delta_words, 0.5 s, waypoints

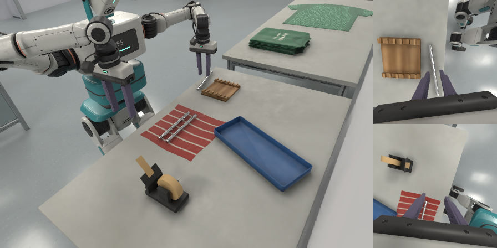R -241 456 651, 0 100 0, -87 0 50, 62. L 45 609 1158, 0 100 0, -90 0 43, 32. Base. Camera 659, -5 63 77, 100 8 0

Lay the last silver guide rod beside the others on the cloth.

R left 7 down 15 near 12 cw 11 L right 2 down 14 away 3 tipaway 0 B500500500
